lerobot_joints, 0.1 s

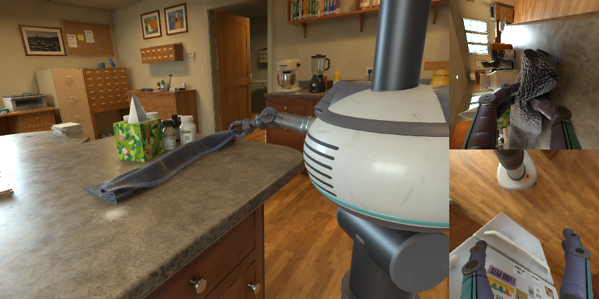R joints 150 -8 56 82 -22 -75 -30, 270 55 1098, 0 0 -100, 0 100 0, 83, tips 0 -50 96, 8 49 97, -8 49 97. L joints 47 53 -70 71 89 -31 32, -134 679 965, -74 57 -36, 29 -22 -93, 3, tips 0 7 94, 8 -7 96, -8 -7 96. Torso joints 328. Camera -282 -329 1197, 11 95 -28, 99 -13 -5
{"right_j1.pos": 149.6, "right_j2.pos": -7.9, "right_j3.pos": 56.2, "right_j4.pos": 82.3, "right_j5.pos": -21.6, "right_j6.pos": -74.8, "right_j7.pos": -30.2, "right_grip.pos": 100, "right_thumb_x.pos": 0.0, "right_thumb_y.pos": -49.8, "right_thumb_z.pos": 96.1, "right_index_x.pos": 7.6, "right_index_y.pos": 49.0, "right_index_z.pos": 96.9, "right_middle_x.pos": -7.6, "right_middle_y.pos": 49.0, "right_middle_z.pos": 96.9, "left_j1.pos": 46.8, "left_j2.pos": 52.6, "left_j3.pos": -69.6, "left_j4.pos": 70.5, "left_j5.pos": 88.9, "left_j6.pos": -31.3, "left_j7.pos": 32.2, "left_grip.pos": 4, "left_thumb_x.pos": 0.0, "left_thumb_y.pos": 6.8, "left_thumb_z.pos": 94.3, "left_index_x.pos": 7.6, "left_index_y.pos": -7.4, "left_index_z.pos": 95.6, "left_middle_x.pos": -7.6, "left_middle_y.pos": -7.4, "left_middle_z.pos": 95.6, "t1.pos": 328.4}

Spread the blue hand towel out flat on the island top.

{"right_j1.pos": 149.6, "right_j2.pos": -7.9, "right_j3.pos": 56.2, "right_j4.pos": 82.4, "right_j5.pos": -21.6, "right_j6.pos": -74.7, "right_j7.pos": -30.2, "right_grip.pos": 100, "right_thumb_x.pos": 0.0, "right_thumb_y.pos": -49.8, "right_thumb_z.pos": 96.1, "right_index_x.pos": 7.6, "right_index_y.pos": 49.0, "right_index_z.pos": 96.9, "right_middle_x.pos": -7.6, "right_middle_y.pos": 49.0, "right_middle_z.pos": 96.9, "left_j1.pos": 54.3, "left_j2.pos": 52.4, "left_j3.pos": -75.6, "left_j4.pos": 76.6, "left_j5.pos": 96.5, "left_j6.pos": -36.5, "left_j7.pos": 19.6, "left_grip.pos": 0, "left_thumb_x.pos": 0.0, "left_thumb_y.pos": -7.4, "left_thumb_z.pos": 85.8, "left_index_x.pos": 7.6, "left_index_y.pos": 4.1, "left_index_z.pos": 90.2, "left_middle_x.pos": -7.6, "left_middle_y.pos": 5.2, "left_middle_z.pos": 89.7, "t1.pos": 328.7}
